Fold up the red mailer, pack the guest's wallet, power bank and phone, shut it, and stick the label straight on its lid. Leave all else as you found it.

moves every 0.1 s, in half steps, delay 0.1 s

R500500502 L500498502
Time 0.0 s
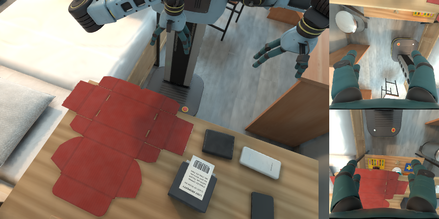C563 R510627384500600501596500471112t519434631i519566631m481566631r481434631e441604390 L594615349500600501404500529112t519566631i519434631m481434631r481566631e646594394

R500500500501504496500
R506498489507524487500
R515494464520558469500 L497498504
R520488431537600446500e466538526
R513478384556644428500e447546540
R487470332577682412500e436558556
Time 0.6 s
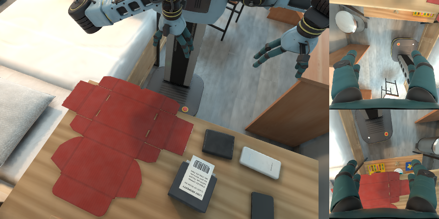C563 R513626379515599508584492447112t519434631i519566631m481566631r481434631e438607392 L594615349500600501404500529112t519566631i519434631m481434631r481566631e646594394

R434468283598710401500e428566571
R362476245614724390500e426568585
R278496235622726384500e428564596
R207520255618714381500e433554599
R166544304603692384500
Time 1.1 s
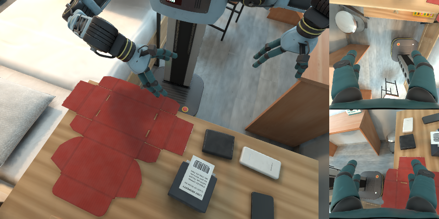C563 R499621337580559491465534413112t519434631i519566631m481566631r481434631e425619405 L594615349500600501404500529112t519566631i519434631m481434631r481566631e646594394

R171556364580664398500
R219554418557628420500
R304540460533586446500
R391522484516548471500 L502500502
R452510494
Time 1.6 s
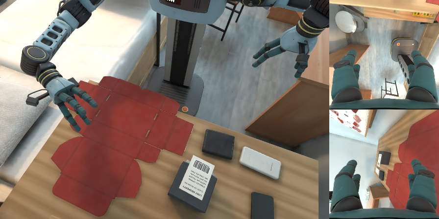C563 R441629307566530431461592502112t519434631i519566631m481566631r481434631e416625420 L593615349500600501404500529112t519566631i519434631m481434631r481566631e646594394

hold
hold
hold
hold
hold
hold
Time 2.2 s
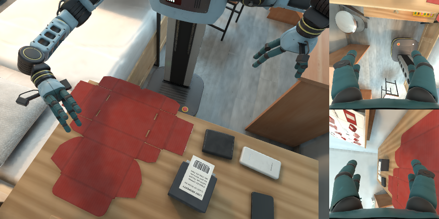C563 R435630306560528425466594508112t519434631i519566631m481566631r481434631e416626422 L593615349500600501404500529112t519566631i519434631m481434631r481566631e646594394

R501496504
hold
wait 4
L502504500500502502500
L504510501501504506500
L506518499502508511500
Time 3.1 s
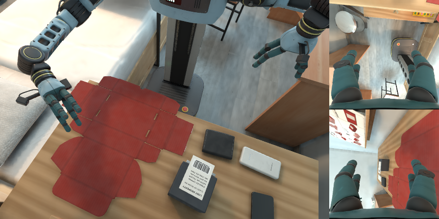C563 R435630306560528425466594508112t519434631i519566631m481566631r481434631e415626422 L594615349500600501404500529112t519566631i519434631m481434631r481566631e646594394

Re500498498 L505528497503512517500e502546509
L499538494502518523500e498562510
L487546491500526529500e489580502
L470554488500536533500e481592494
L444560487498546538500e467602481
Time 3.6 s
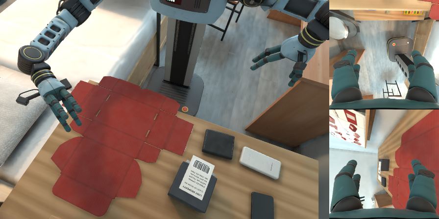C563 R436630306560528425466594508112t519434631i519566631m481566631r481434631e415626422 L593622348486599503410486540112t519566631i519434631m481434631r481566631e646604396

L414560483494560542500e448608463
L377552481489572545500e430610445
L340538486481586545500e405604424
L305518495472600545500e381588404
L278494510463614541500e359566390
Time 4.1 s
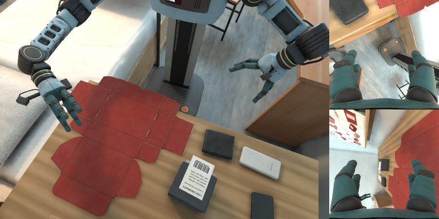C563 R436630306560528425466594508112t519434631i519566631m481566631r481434631e415626422 L571633345461592511444467576112t519566631i519434631m481434631r481566631e636625389

L261470531454624536500
L254452558443632529500
L260442586435636519500e321466384
L277440612426638512500e321432396
L306450630420636500500e327404416
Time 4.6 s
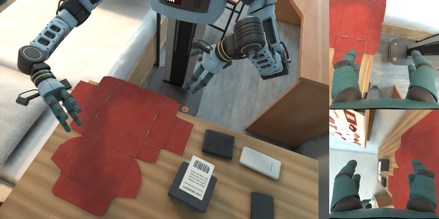C563 R435630306560528425466594508112t519434631i519566631m481566631r481434631e415626422 L524627354458589519532495595112t519566631i519434631m481434631r481566631e604631365

R501498504 L338468636416630491500e337386438
L371488631416622483500e351378462
L403506617417612477500e362376484
L431522598420600472500e382382500
L454532574425586468500e402386513
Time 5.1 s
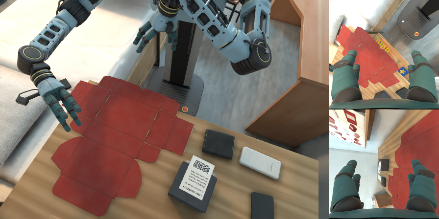C563 R435630307560528425466594508112t519434631i519566631m481566631r481434631e415626422 L494623379476597494593525528112t519566631i519434631m481434631r481566631e571609352

L471534551433572470500e418404522
L483532533442558472500e436416526
L490528520454544476500e450434525
L496522509465530481500
L499512504480518488500
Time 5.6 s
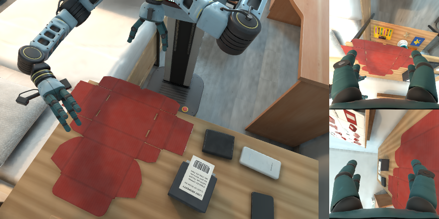C563 R435630307560528425466594508112t519434631i519566631m481566631r481434631e415626422 L489630386486591461597505476112t519566631i519434631m481434631r481566631e554590356

hold
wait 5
L504498503
hold
hold
L504498503
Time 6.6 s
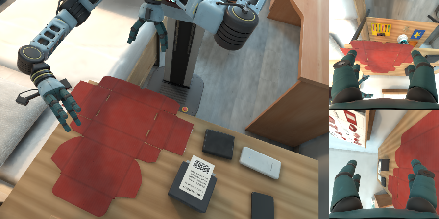C563 R435630307560528425466594508112t519434631i519566631m481566631r481434631e415626422 L489631386487589456596500471112t519566631i519434631m481434631r481566631e551587357

hold
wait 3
B501499499
B503498497
B504497496
B505496495
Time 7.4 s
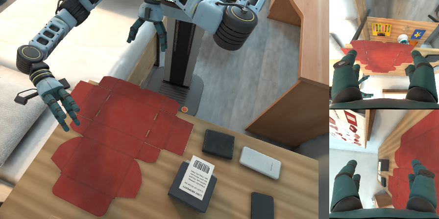C563 R434630307560528425466594508112t519434631i519566631m481566631r481434631e415626422 L488631386487589456595500470112t519566631i519434631m481434631r481566631e550586357

B506495494
B507494493
B507494493
B508494493
B508494493
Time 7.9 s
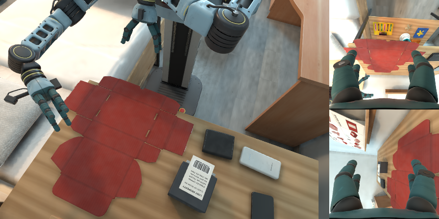C563 R426630306558528423467594509112t519434631i519566631m481566631r481434631e410626422 L483631385486589457595500468112t519566631i519434631m481434631r481566631e544586354

B508494492
B508494492
B507494493
B507494493
B506495494
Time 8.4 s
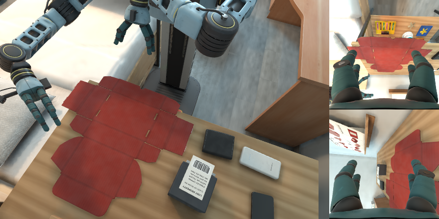C563 R418630306556528422467594510112t519434631i519566631m481566631r481434631e405626423 L476631383484589457594500465112t519566631i519434631m481434631r481566631e537586351

B505496495
B504497496
B504497497
B503498498
hold
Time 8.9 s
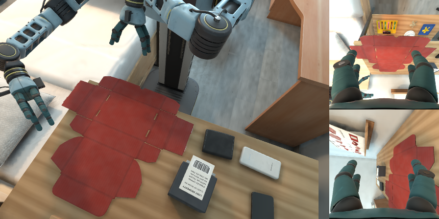C563 R413630306554528421467594511112t519434631i519566631m481566631r481434631e402626423 L473631382484589457593500464112t519566631i519434631m481434631r481566631e532586349

hold
hold
hold
hold
hold
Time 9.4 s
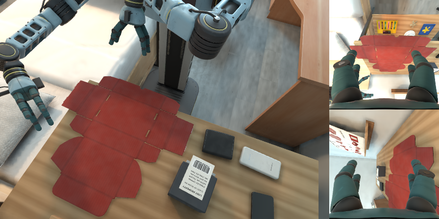C563 R412630306554528421467594511112t519434631i519566631m481566631r481434631e401626423 L473631382484589457593500464112t519566631i519434631m481434631r481566631e532586348

hold
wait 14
R504490501e501492496 L502492500e500492500
R504478501e501480496 L502478500e500480500
R502468502e501470496 L504468501e500470500
R502470502e503470496 L504470503e500472500
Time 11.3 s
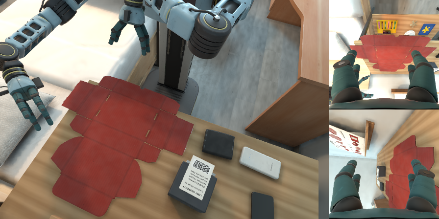C563 R412629306554528421467594511112t519434631i519566631m481566631r481434631e401625423 L472630382484589458593500464112t519566631i519434631m481434631r481566631e532585348

hold
hold
hold
hold
hold
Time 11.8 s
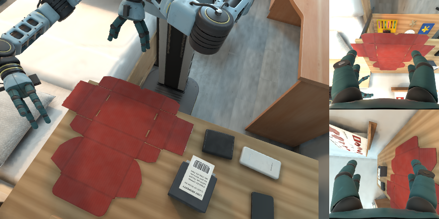C563 R412626306554528421467594511112t519434631i519566631m481566631r481434631e401621423 L472626382484589458593500464112t519566631i519434631m481434631r481566631e532582348

R500508502t500503500i500497500m500497500r500503500 L508516481t500497500i500504500m500504500r500496500e523486488
R495520503t500512500i500488500m500488500r500512500 L512536460t500495500i500505500m500505500r500495500e540472482
R489534502500502500500t500512500 L518558432500502500500t500495500i500505500m500505500r500495500e558472475
R485540501t500511500i500489500m500489500r500511500 L519574414t500495500i500505500m500505500r500495500e568494469
R484546501t500511500i500489500m500490500r500511500 L523584405500504500500t500497501i500505501m500505501r500495501e572516468
R483548503500504500500t500511500i500489500m500489500r500511500 L526588403t500490502i500516503m500516503r500484503e574536468
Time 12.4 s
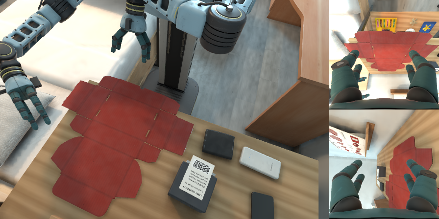C563 R411630306554528420467594511092t519446631i519555631m481554631r481446631e402622423 L474634373483589457593500463105t519560631i519440631m481440631r481560631e539578345

R483544503t500511500i500489500m500489500r500511500 L524580411t500497500i500505501m500505501r500495501e567548473
R485536503t500504500i500490500m500490500r500510500 L521566427500502502500t500492501i500512502m500512502r500488502
R491524502t500504500i500496500m500496500r500504500 L514542452t500504499i500493498m500493498r500507498
Rt500504500i500496500m500496500r500504500 L509522475t500504499
Rt500503500i500497500m500497500r500503500
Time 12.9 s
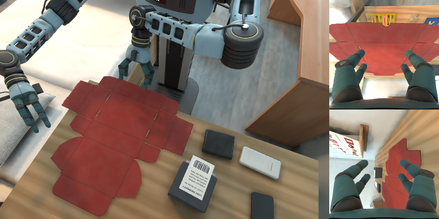C563 R407639306553528420468594511066t519458631i519541632m481541632r481459632e404625422 L478649356482589458592500462086t519553633i519451633m481450633r481549633e551586340

Rt500509499i500485498m500485498r500515498
Rt500503499i500495499m500495499r500505499
Rt500499500i500501500m500501500r500499500
hold
hold
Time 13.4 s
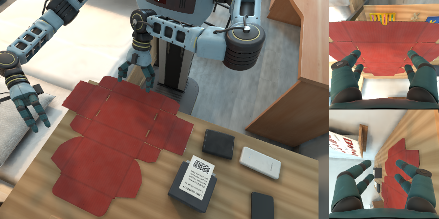C563 R407639306553528420467594511053t519465631i519533631m481534631r481467631e404625422 L478650355482589458592500462099t519558631i519442631m481442631r481558631e552586340

R504496501m500502500
hold
hold
hold
R502510502 L506528509489500504500t500498501i500503501m500503501r500497501
R502524502 L511558518478500508500t500493501i500511502m500511502r500489502
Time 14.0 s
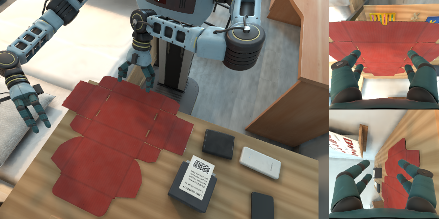C563 R407639306552528420467594511060t519462631i519538631m481538631r481462631e404625422 L478650355482589457592500462099t519558631i519442631m481442631r481558631e552586340

R502542502 L517588528469500512500t500498501i500504501m500504501r500496501
R502554500 L520598531467502514500t500494500i500511501m500511501r500489501
R504562503 L516584524473502513500t500503498i500496498m500496498r500504498
R501562504 L511562515t500503498
R503556505 L505542507t500504499
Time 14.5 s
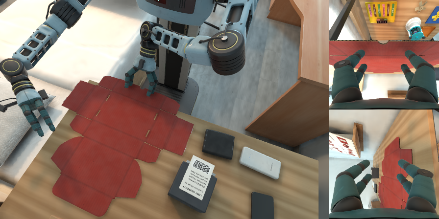C563 R407649306553528420468594511060t519462631i519538631m481538631r481462631e407627421 L480667359476577441592500461088t519553631i519449632m481449632r481551632e546594342

R503546505 L503530505
R504532503 L502520502i500497500m500498500r500502500
R502516502502500502500
Li500499500
hold
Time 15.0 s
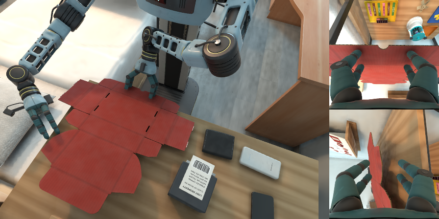C563 R406656307553528420467594511060t519462631i519538631m481538631r481462631e409630420 L480671359475576440592499461097t518557631i519444631m481444631r481556631e544598343

Lt501499501
R504498501500500500500
L502500500500500500500
Lt502499500
R502498502
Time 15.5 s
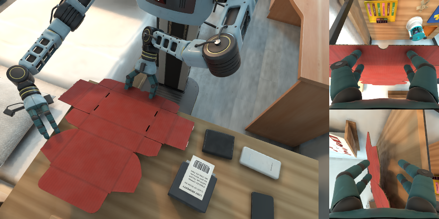C563 R407657307553528420467594512060t519462631i519538631m481538631r481462631e409630420 L481671359475576440592499461096t518556631i519444631m481444631r481556631e543598343

hold
R508498500500498500500 Lt501502500i500497500m500497500r500503500
R524496491500492500500 Lt501503500
R544496482500484500500
R564496476500478500500 Lt500503500
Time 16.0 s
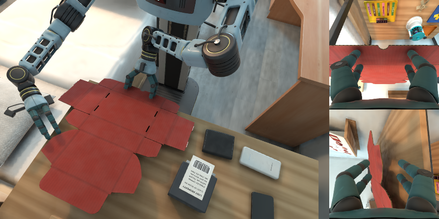C563 R408656306555528421467594511060t519462631i519538631m481538631r481462631e410630419 L480671359476576440592499461101t519558631i519441631m481441631r481559631e543598343

R577496473500474500500
R582494470500472502500
R575494472497472504500
R554490484494478507500
R532488494494486507500 L502496498500500502500
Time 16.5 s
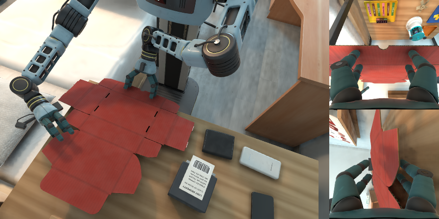C563 R423656301568528432465594504060t519462631i519538631m481538631r481462631e416626407 L481671359476576440592499461103t519560631i519441631m481441631r481559631e543598343

R516490501 L500484498499500504500
R507494504497496504500 L500472498497500504500
L499458494493500505500t500499500
L496452481491500504500
L485456452486500507500
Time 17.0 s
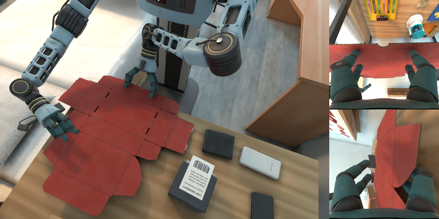C563 R425655300570528435462593500060t519462631i519538631m481538631r481462631e417624405 L480667358474574438592500461103t519560631i519441631m481441631r481559631e544597342

R504498503 L474466425482500507500
L466476407480500508500e511472494
L464490405482500509500
L469512420484500507500
Ri500500499 L475530442487500505500
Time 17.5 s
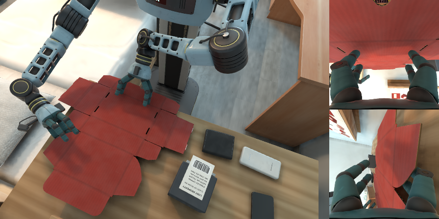C563 R425655300570528435462592500060t519462631i519538631m481538631r481462631e417625405 L474662343471566430592500462103t519559631i519441631m481441631r481559631e546592341

L484540466
Ri500499499 L491538484493502503500
L495532495
L498526500
Rm500497500 L500522500500500500500t500499500
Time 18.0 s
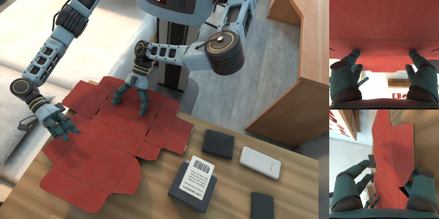C563 R425655301570528435462592499060t519462631i519538630m481541631r481462631e417625405 L471667337469561427592500461103t519561631i519441631m481441631r481559631e544595342

Ri500500501 Lt500498501
Rm500494500 Lt500497501
Rm500493500
Rm500492500 Lt501496501
Rm500491500 Lt502496501
R503488505492496509500m500490500 Li500498500
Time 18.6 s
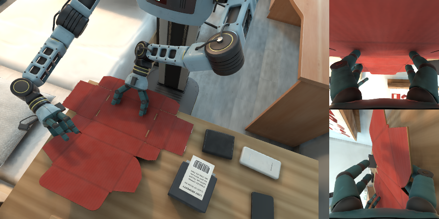C563 R426655301570528435462593499060t519462631i519538631m481542631r481462631e417625405 L471668337469561427592501462103t517561630i519442631m481441631r481559631e544596342

R507476514482490519500m500490500 Lt502495501
R515462527471482531500m500490500 Lt503495502
R518452540461476539500e467512551
R523450549455470542500m500491499e467510554 Lt503495502
R525454556452468545500 Li500498501
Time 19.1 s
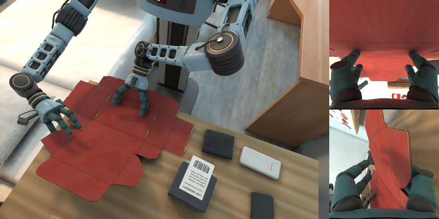C563 R427650304571530436450585484060t519462631i519538631m481538631r481462631e414627410 L471668337469561427592501462103t518560631i519441631m481441631r481559631e544596342

R528460563450466545500 Lt503494502
R527466567450466545500 Lt503494501
R526474573449466543500
R526482575449466543500m500496500 Lt503494501
R525490577449466541500
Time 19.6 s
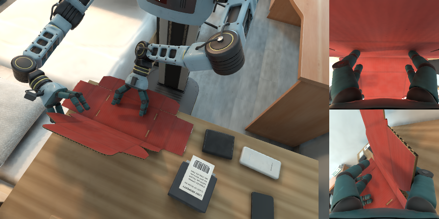C563 R433642316575531441435553446060t519462631i519538631m481535631r481462631e408630423 L471668337469561427592500461103t518560631i519441632m481441631r481559631e544596342

R523498576449466541500 Li500499499
R523506576447466540500m500497500
R522514574447466540500
R522520574445466540500m500498499 Lt503494502
R520526573445468538500
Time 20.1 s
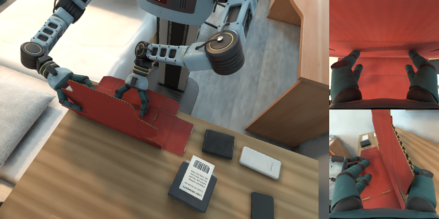C563 R437642332578533447441509420060t519462631i519538631m481536631r481462631e405633436 L471668337469561427592500461103t518560631i519441631m481441631r481559631e544596342

R521534576450474533500 Lt503493502
R525540579460480527500e503506578 Li500499500
R526542573474486517500
R522538562
R512518529
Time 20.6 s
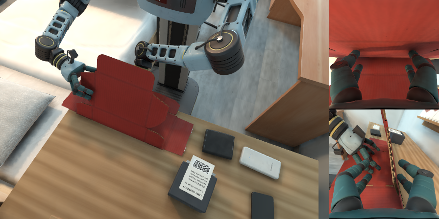C563 R442649347579534449457470415060t519462631i519538631m481538631r481462631e405635451 L471668337469561427592500461103t519560631i519441631m481441631r481559631e544596342

R499494494
R486472456509504494500m500497500
R479458431523510486500 Lt503492501
R477456420540518475500
R478458416552524466500
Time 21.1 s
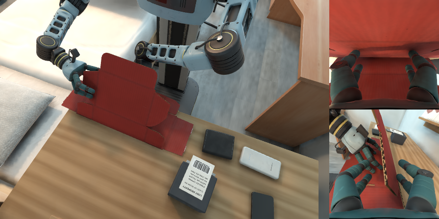C563 R442648345579534449457472414060t519462631i519538631m481536631r481462631e405635449 L471668337469561427592500461103t519560631i519441631m481441631r481559631e544596342

R476466416559530459500m500499501 Li500500501
R475476413562536455500m500500501
R472486415562538453500 Lt502492502
R472494417561540453500 Li500501500
R474504425555536458500m500501500
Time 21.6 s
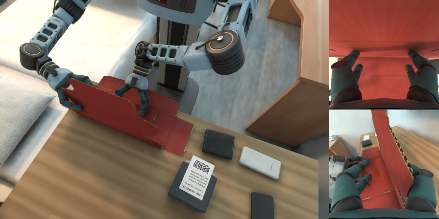C563 R437641328578533447440520423060t519462631i519538631m481536631r481462631e406632432 L471668337469561427592500461103t519559631i519440631m481441631r481559631e544596342

R476510436548532463500m500502500
R482510456534522474500
R491508474519514486500 Lt503492503i500502501
R496504489
hold
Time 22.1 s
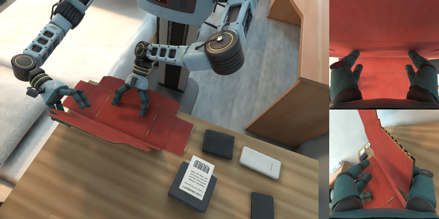C563 R433642317576531443436555446060t519462631i519538631m481538631r481462631e408630422 L471668337470561427592500461103t519559631i519440631m481441631r481559631e544596342

hold
hold
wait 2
R498502498 Lt502491502
R496504497 Lt502491501
hold
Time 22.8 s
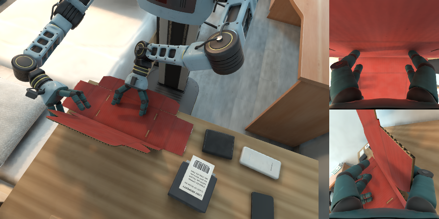C563 R432643316575531442436556447060t519462631i519538631m481538631r481462631e408630422 L471668337470561427592500462103t519560632i519441631m481441631r481559631e544596342

Li500502501
hold
Li500503501
hold
R498504502498498502500t500493500i500507500m500507500r500492500 L498512500t501488501i500509501m500507500r500493500
R490518510491488513500t500492500i500508500m500508500 L498500498507500497500t500486500i500513500m500512500r500488500
R481536523483474525500 L501488494516500493500m500512500r500488500
R471554533474460540500 L512480480533500486500t501494501i500513501m500505500r500495500
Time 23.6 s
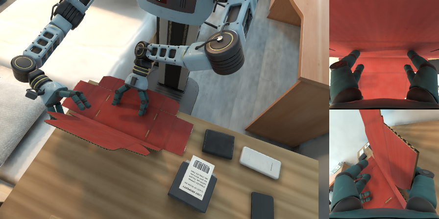C563 R432644316576532443436554445069t519457631i519542631m481542632r481458632e408630422 L471668337470562427592500461097t518555631i519441630m481446631r481554631e544595342

R465566544468450549500 L521476468549500479500t500497500i500507500m500504500r500496500
R459570549465446554500 L532476453565500472500t500494501i500507501m500508501r500492501
R457570550467444554500 L536482444578500469500t500485499i500518500m500521499r500479499
R458566547469448551500 L535486440584500468500t500496500i500508500m500507500r500493500
R465556540475456544500 L533492439584500470500t500505499i500497499m500495499r500505499
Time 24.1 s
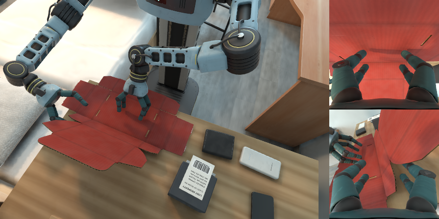C563 R424657324579546459446520418076t519454631i519546631m481546631r481455631e408627419 L476665330482586452592498462067t518541631i519457632m481458632r481541632e554590339

R478536528484472529500 L526504450573500474500t500509500
R491518516 L522518464557500481500i500492500m500492500r500508500
L514532480537500489500
R501502504500498502500 L510538492
L506534499
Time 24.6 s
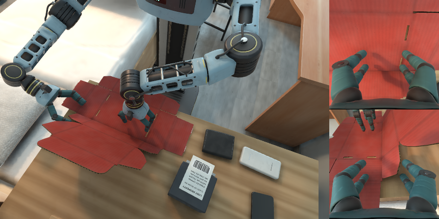C563 R419664329576557468461500408076t519454631i519546631m481546631r481455631e407626418 L481667322499600497592499461075t519546631i519455631m481454631r481545631e554593339

L504526503e493508503
L502516502
L502514502
hold
hold
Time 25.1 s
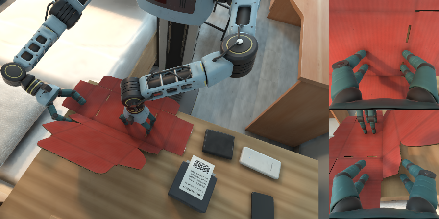C563 R419664330576557468462500408076t519454631i519546631m481546631r481455631e407626417 L481670321499600499592500462076t519546631i519454631m481455631r481547631e552595340

Li500499500m500499500
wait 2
R504498501
Lr500499500
Lm500498500
Li500498500
Lr500498500
Lt500499501r500498501
hold
R506500509e493498513
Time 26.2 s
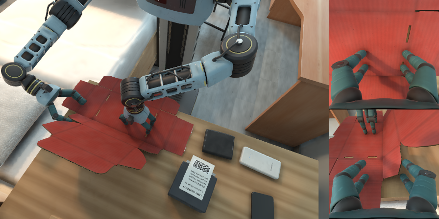C563 R420664330576557468462500408076t519454631i519546631m481546631r481455631e407626418 L481670321500600500592500462076t519546631i519454631m481454631r481546631e552595340

R513498525
R519498545
R522500562 Li500498501m500498501
R527500569
R531502568i500498500 Lt500499500r500498500
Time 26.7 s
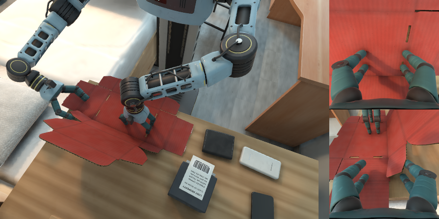C563 R422664336576557468461500408077t519454631i519548631m481546631r481455631e404627426 L481670321500600499592500461076t519546631i519454631m481454631r481546631e552595340

R541500557
R552500545i500496500
R562498525 Li500498500m500498500
R571500504i500495500
R573500484
